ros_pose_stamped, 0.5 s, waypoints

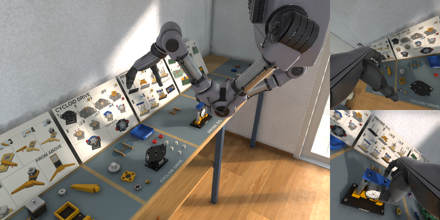R 271 -332 117, 25 -13 -96, 76 -59 28, 12, tips 15 27 108, 22 63 109, 5 45 63, -12 43 55, -28 40 51. L 510 96 453, 0 0 -100, -100 0 0, 96, tips 15 12 123, 26 -105 124, 5 -106 125, -16 -106 122, -40 -102 103. Base. Camera 321 1029 911, 11 -85 -52, -99 -10 -3
right_pose: {position: {x: 0.2705, y: -0.3323, z: 0.1172}, orientation: {x: 0.887, y: 0.440, z: 0.087, w: 0.114}}
right_gripper: {position: 0.0116}
right_thumb: {thumb_x: 0.0151, thumb_y: 0.0273, thumb_z: 0.1078}
right_index: {index_x: 0.0224, index_y: 0.0630, index_z: 0.1089}
right_middle: {middle_x: 0.0050, middle_y: 0.0447, middle_z: 0.0625}
right_ring: {ring_x: -0.0118, ring_y: 0.0428, ring_z: 0.0554}
right_little: {little_x: -0.0278, little_y: 0.0404, little_z: 0.0505}
left_pose: {position: {x: 0.5096, y: 0.0960, z: 0.4531}, orientation: {x: -0.708, y: 0.706, z: 0.002, w: 0.002}}
left_gripper: {position: 0.0960}
left_thumb: {thumb_x: 0.0150, thumb_y: 0.0120, thumb_z: 0.1231}
left_index: {index_x: 0.0259, index_y: -0.1054, index_z: 0.1244}
left_middle: {middle_x: 0.0050, middle_y: -0.1062, middle_z: 0.1253}
left_ring: {ring_x: -0.0161, ring_y: -0.1063, ring_z: 0.1217}
left_little: {little_x: -0.0397, little_y: -0.1020, little_z: 0.1032}
base: {forward: 0.0000, left: 0.0000, turn_left: 0.000}

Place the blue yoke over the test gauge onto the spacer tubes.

right_pose: {position: {x: 0.2707, y: -0.3343, z: 0.1132}, orientation: {x: 0.891, y: 0.436, z: 0.077, w: 0.101}}
right_gripper: {position: 0.0000}
right_thumb: {thumb_x: 0.0156, thumb_y: 0.0329, thumb_z: 0.1063}
right_index: {index_x: 0.0224, index_y: 0.0573, index_z: 0.1065}
right_middle: {middle_x: 0.0050, middle_y: 0.0447, middle_z: 0.0624}
right_ring: {ring_x: -0.0116, ring_y: 0.0424, ring_z: 0.0557}
right_little: {little_x: -0.0273, little_y: 0.0395, little_z: 0.0514}
left_pose: {position: {x: 0.5095, y: 0.0961, z: 0.4540}, orientation: {x: -0.708, y: 0.706, z: 0.002, w: 0.002}}
base: {forward: 0.0004, left: 0.0005, turn_left: 0.000}
